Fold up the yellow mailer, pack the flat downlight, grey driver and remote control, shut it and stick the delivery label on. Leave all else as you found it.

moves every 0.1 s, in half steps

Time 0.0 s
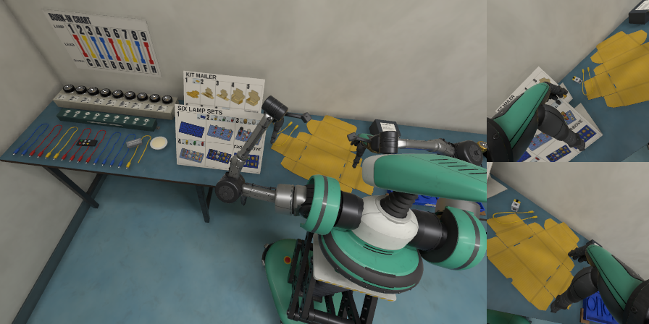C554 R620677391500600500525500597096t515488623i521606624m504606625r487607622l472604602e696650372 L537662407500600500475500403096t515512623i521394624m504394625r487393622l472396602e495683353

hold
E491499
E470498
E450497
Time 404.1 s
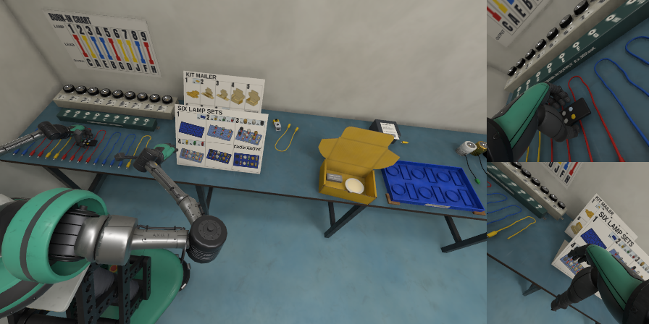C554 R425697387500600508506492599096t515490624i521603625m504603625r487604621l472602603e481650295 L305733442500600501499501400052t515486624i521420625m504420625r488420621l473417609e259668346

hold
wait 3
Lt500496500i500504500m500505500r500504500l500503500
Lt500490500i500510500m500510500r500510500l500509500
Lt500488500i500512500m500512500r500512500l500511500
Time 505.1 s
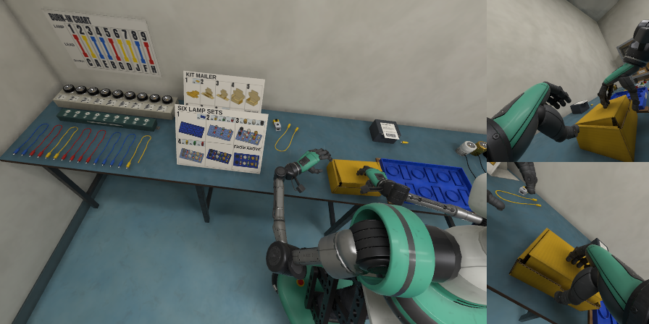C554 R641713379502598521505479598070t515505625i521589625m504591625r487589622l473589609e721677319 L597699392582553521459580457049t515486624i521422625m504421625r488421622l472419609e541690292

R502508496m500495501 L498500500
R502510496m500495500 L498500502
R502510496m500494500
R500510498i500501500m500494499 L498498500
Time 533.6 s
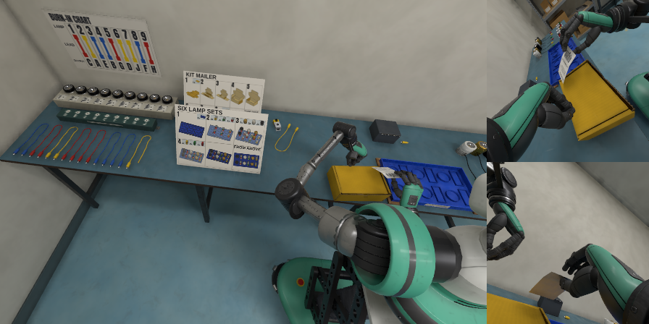C554 R666693376503527596511404527015t515532624i521561625m504562626r487562622l472564609e736683283 L626699395500600500400500498000t514454623i521449626m505451625r488449622l472447609e548669338

R459510510506500499500
R459510508504500500500
R460508506
R462508504 L498500500
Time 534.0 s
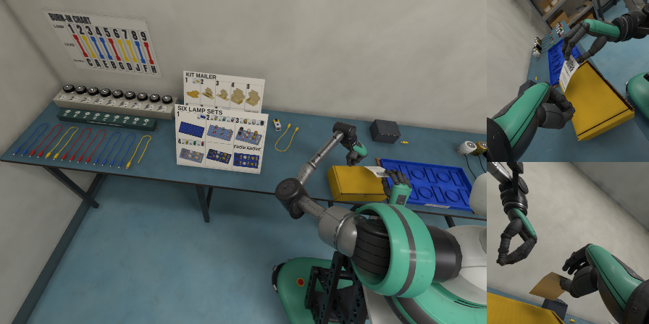C554 R657695378504525597511404524015t515531624i521561625m504562626r487562622l472564609e728689286 L626699395499600499400499498000t514454623i521449626m505451625r488449622l472447609e548669338

R462508502e471514515
R462508502
R462508502
R462510502t500501501
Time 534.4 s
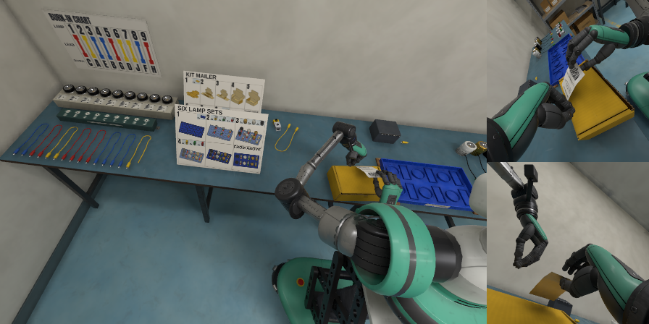C554 R650696378504525597511404524015t515531624i521561625m504562626r487562622l472564609e721692288 L626699395499600499400499498000t514454623i521449626m505451625r488449622l472447609e548669338

R464508502
R472506501 L500498498
R486502499
hold
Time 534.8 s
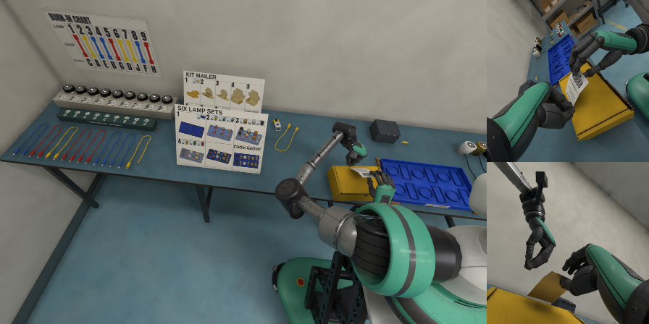C554 R644698378504525597511404524014t515532625i521561625m504562626r487562622l472564609e716694290 L626699395500600499400500498000t514454623i521449626m505451625r488449622l472447609e548669338

hold
Rt500499499
hold
hold
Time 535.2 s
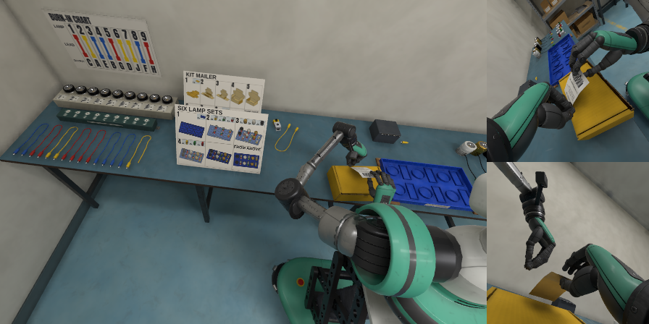C554 R644698378503525597511404524015t515532624i521561625m504562626r487562622l472564609e716694290 L626699395499600499400499498000t514454623i521449626m505451625r488449622l472447609e548669338

hold
hold
hold
Rt501500500
hold
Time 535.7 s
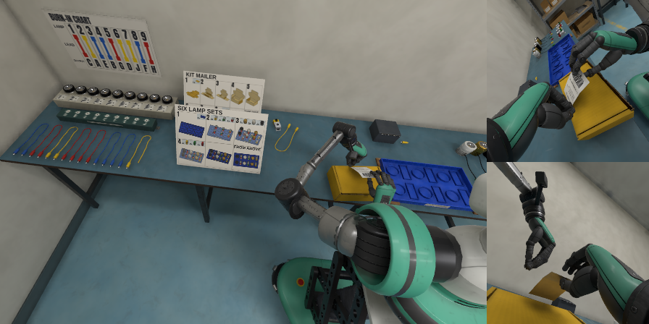C554 R644698378503525597511404524015t515531624i521561625m504562626r487562622l472564609e716694290 L626699395499600499400499498000t514454623i521449626m505451625r488449622l472447609e548669338

hold
R500504498 L508498499
R500508498 L518496496
R500510498500500502500 L522494494502502498500
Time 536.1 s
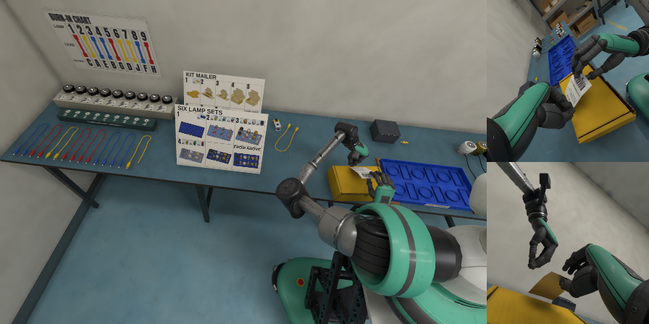C554 R644699378503525597511404524015t516531624i521561625m504562626r487562622l472564609e716694289 L628699395500600500400500498000t514454623i521449626m505451625r488449622l472447609e549669338

R502512500t500500501 L522494496
R500512498 L522496496
R500512498t499501500 L522498496
R500512496498500500500 L526504495
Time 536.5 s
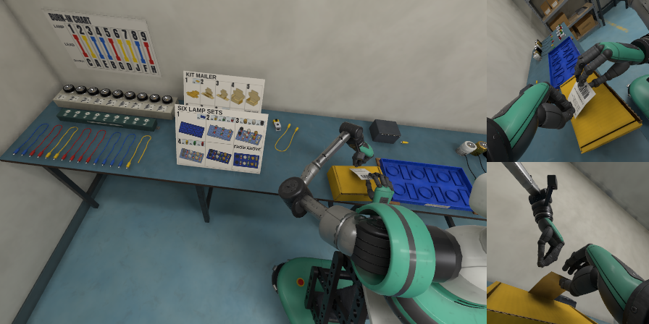C554 R645702378503525597512404524015t515532625i521561625m504562626r487562622l472564609e715694289 L633698394500600500400500499000t514454623i521449626m505451625r488449622l472447609e551670339

R499514494496500500500 L530508495
R499512492492500501500 L533510493
R499510492492500499500 L532510495
R499512494494500499500 L532512495
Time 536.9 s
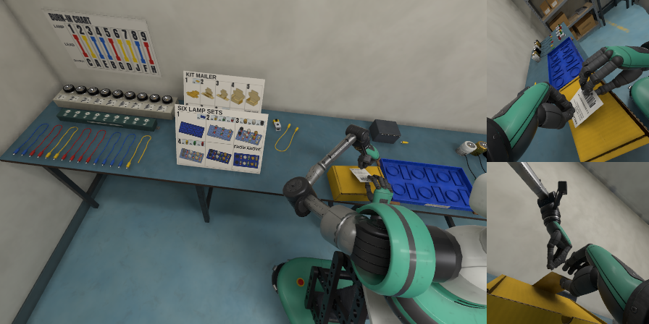C554 R644704376503529596512405529015t515532624i521561625m504562626r487562622l472564609e715695288 L639700393500600500400500499000t514454623i521449626m505451625r488449622l472447609e555671340

R500514496494500501500 L530512495
R500516496492500501500t500499500 L522514494
R500514496492500499500 L511516491
R500512498494500499500 L507516489
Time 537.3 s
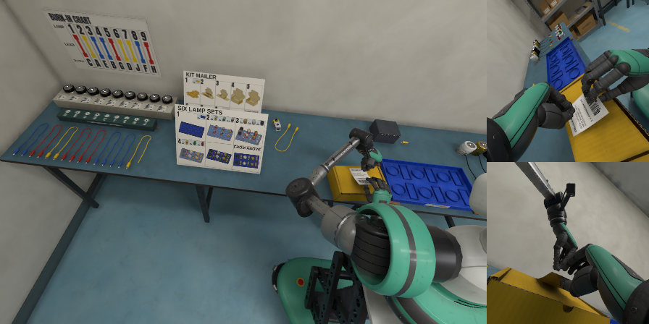C554 R644708375503534594512407534015t515531624i521561625m504562626r487562622l472564609e715695287 L643704391500600500400500499000t514454623i521449626m505451625r488449622l472447609e558672340

R498510500494500501500 L505516487
R498510500 L505516487
R500510500496500500500 L505518489
R500510500496500500500 L503516492
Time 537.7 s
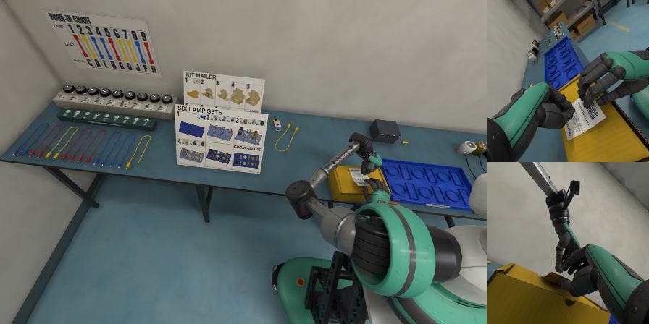C554 R644710375503537593512408537015t515531624i521561625m504562626r487562622l472564609e715695286 L645707389500600500400500499000t514454623i521449626m505451625r488449622l472447609e558674339

R500508500494500501500t501500500 L501516494
L501514494
L501514492
R500500500 L499514492
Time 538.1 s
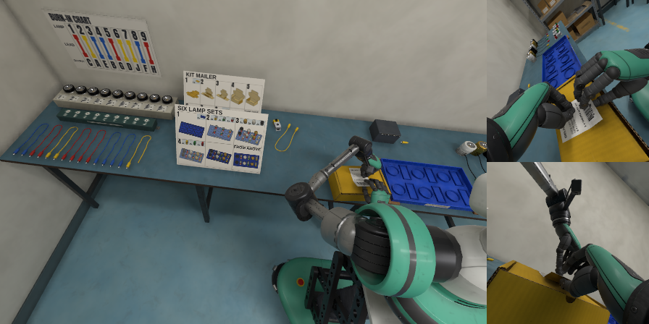C554 R644711375503539592512409539015t515531624i521561625m504562626r487562622l472564609e715695286 L645711387500600500400500499000t514454623i521449626m505451625r488449622l472447609e557675338

L497512494
Rt501501500 L498508496
L500502498
hold
